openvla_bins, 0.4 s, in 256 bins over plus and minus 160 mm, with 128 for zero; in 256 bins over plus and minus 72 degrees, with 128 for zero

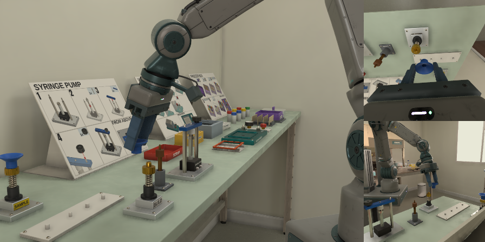R -95 43 793, -33 90 27, -37 14 -92, 45. Camera 318, 1 -99 -15

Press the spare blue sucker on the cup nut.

142 133 138 128 131 129 81
